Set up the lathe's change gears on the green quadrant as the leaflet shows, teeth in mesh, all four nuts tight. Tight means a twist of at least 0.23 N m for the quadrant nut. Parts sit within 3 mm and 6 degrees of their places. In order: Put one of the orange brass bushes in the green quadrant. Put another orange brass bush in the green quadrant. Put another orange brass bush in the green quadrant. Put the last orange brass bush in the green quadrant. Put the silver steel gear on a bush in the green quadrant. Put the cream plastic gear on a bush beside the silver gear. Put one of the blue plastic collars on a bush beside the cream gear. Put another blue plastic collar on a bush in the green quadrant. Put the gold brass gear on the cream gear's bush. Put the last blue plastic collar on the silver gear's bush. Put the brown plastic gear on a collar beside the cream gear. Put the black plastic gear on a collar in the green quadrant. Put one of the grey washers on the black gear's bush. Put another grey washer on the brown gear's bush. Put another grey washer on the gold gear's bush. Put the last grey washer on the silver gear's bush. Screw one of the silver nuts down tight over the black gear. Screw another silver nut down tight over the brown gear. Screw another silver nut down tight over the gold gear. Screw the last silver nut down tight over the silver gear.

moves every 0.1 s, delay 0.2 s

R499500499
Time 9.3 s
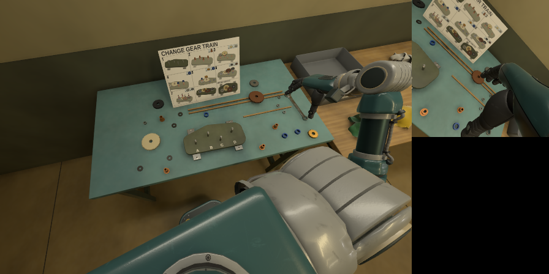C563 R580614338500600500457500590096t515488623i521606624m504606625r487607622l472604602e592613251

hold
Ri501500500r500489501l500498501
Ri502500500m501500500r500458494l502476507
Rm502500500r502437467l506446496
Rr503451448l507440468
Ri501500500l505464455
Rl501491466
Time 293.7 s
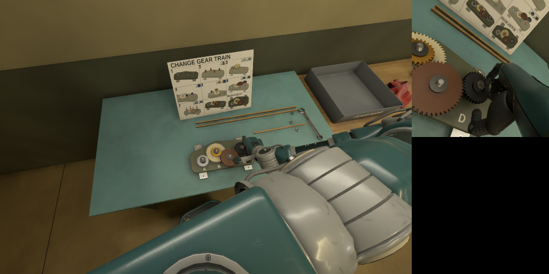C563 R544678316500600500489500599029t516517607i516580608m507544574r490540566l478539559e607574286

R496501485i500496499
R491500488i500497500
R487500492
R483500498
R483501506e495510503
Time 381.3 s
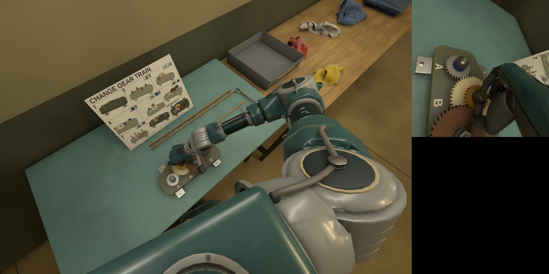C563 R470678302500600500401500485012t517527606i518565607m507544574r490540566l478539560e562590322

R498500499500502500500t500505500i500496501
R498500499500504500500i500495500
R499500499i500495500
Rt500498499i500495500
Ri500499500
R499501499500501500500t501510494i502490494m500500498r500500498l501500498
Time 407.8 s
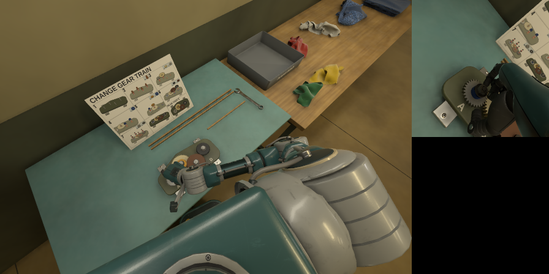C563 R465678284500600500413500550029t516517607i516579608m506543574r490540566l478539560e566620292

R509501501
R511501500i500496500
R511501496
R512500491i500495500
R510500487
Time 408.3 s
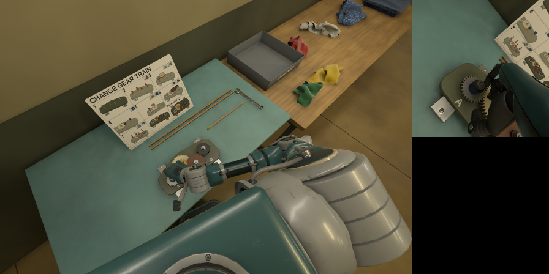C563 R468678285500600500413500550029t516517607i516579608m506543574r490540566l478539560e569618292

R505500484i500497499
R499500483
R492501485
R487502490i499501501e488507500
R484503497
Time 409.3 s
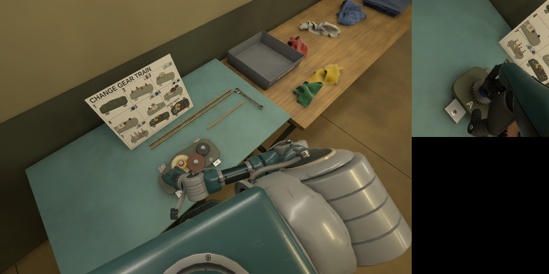C563 R465678279500600500413500549026t516517607i517574607m506543574r490540566l478539560e566621290

R510500511
R511501507i499498500
R511501502i499496500
R510501496i500496500
R510501491i500496500
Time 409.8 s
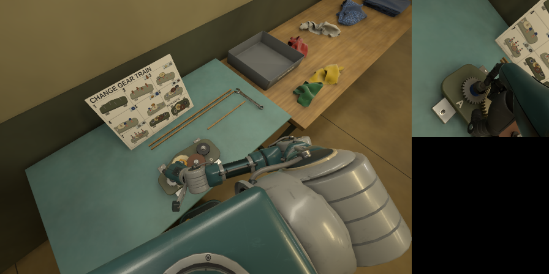C563 R467678284500600500413500549030t516517607i515581608m506543574r490540566l478539560e569618292

R509501488i500496500
R506501485i500496499
R500500483
R491501483e492507497
R485502489
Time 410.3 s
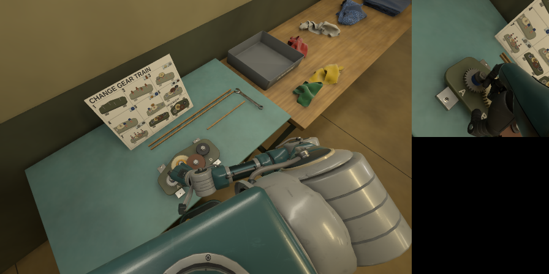C563 R472678282500600500414500550027t516517607i516576608m506543574r490540566l478539560e572617290

R481502496i499502501
R481502503i499503501
R483501510
R489499512
R499499512i499502500
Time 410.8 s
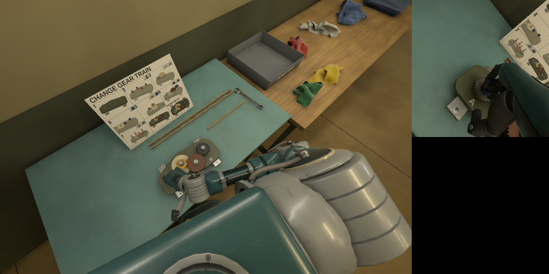C563 R466678278500600500413500550027t516517607i516575607m506543574r490540566l478539560e566621289

R505499508
R505499503
R502500500i500499500
Ri500498500
Ri500497500
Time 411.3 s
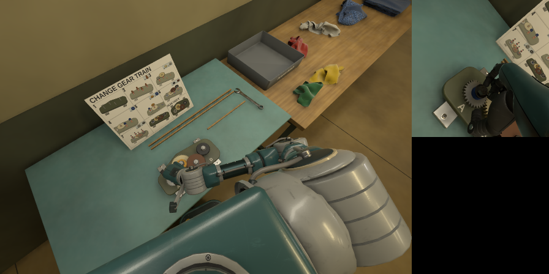C563 R464678283500600500413500550029t516517607i516579608m506543574r490540566l478539560e566620292

R498500499t500505500i500499500
R494498503t501510500i500501500
R490496505500497500500t500501500i500499500
R490495504500491500500t500501499i501495499m500500498r500500498l501500498
R493496501500485500500t500501499i501493498m500500497r500500497
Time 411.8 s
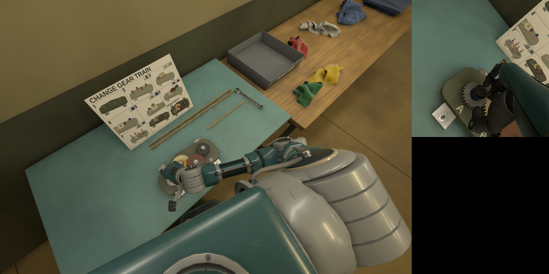C563 R463677285500600500413500549022t517523607i516578608m506543574r490540566l478539560e565620292

R497498500500483500500t500501500i500497500m500500501r500500501l500500501e500485522
R499498499500482501500t500501500i500496501r500500502
R500499499500482500500i500496501l500500501
R499500499500483500500t501502500i501495500
R498500499500483500500t501503500i501496500
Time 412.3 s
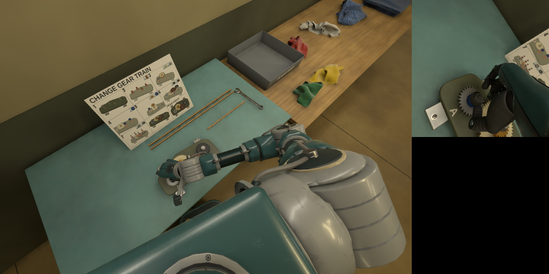C563 R461676285500600500403500524019t517524606i517571607m506543574r490540566l478539560e563615301

R499500498500482500500i500498500
R500500498500482500500t500501500i500498500r500500499
R500501498500482500500t500499500i500499500r500501500
R499503498499482500500t500499500r500501500
R499505499499485500500t500503499i500497499m500500499r500500499l500500499
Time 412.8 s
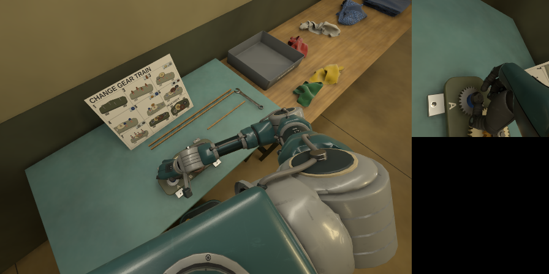C563 R461676285500600500400500492013t517526606i517566607m506543574r490540566l479539559e561607310

R499504500500492500500t499500500i499500500m499500500r500499500l501500500
R500503499t500501500i500501500
Rt500500501m500500501r500500501l500500501
hold
hold
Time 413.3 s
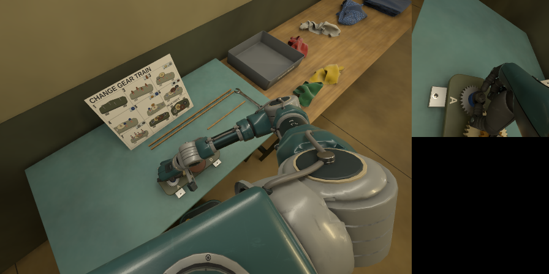C563 R461678285500600500403500475012t517527606i517566607m506543574r490540566l479539559e557602316

R498500499500501500500t500502500i500499500
R497501500500502500500t500505500i500495501
hold
Rt500500499i500499500
Rt501505497i501497498m500500499r500500499l500500499
R500501499500502500500t501506497i501496498m500500498r500500498l501500498
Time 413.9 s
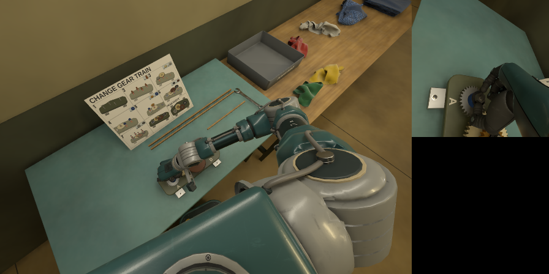C563 R460678285500600500403500477011t517528608i517564608m506543574r490540566l478539560e556603316

R500500498500508500500e505506493
R499500498500515500500m500500498r500500498
R498499498500518500500t500506498i500498499l500500499
R499499498501519500500i500497499
R498499498501520500500t501507497m500500499r500501499
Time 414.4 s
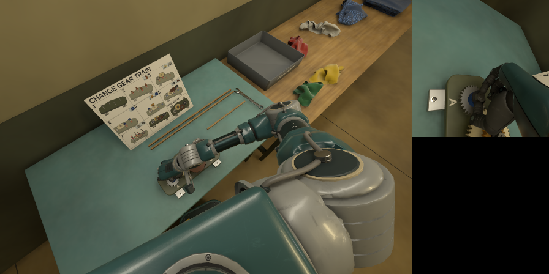C563 R460678285500600500401500487008t517529607i518561607m506543572r490540564l479539558e558605313

R498500498500520500500i501495498r500501499l500500499
R499500499500499500500t502508496m500500499
Ri501494498r500500499
Rt501509496i501493497m500500499l500501499
Rt500510495i501493497
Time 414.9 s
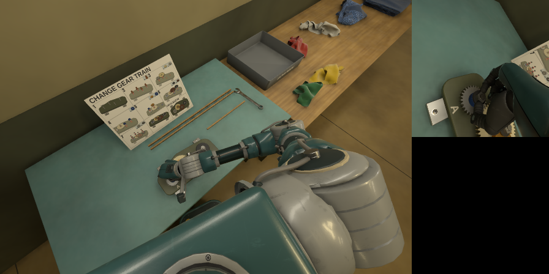C563 R460678286500600500401500511007t517530607i518562607m506543571r490541563l479539557e562612305

Ri501492496r500500499
Rt501511495
R499500499500505500500t501511494i502491495m500501499
R498499498501512500500t501512494
R498499498501516500500i502490495
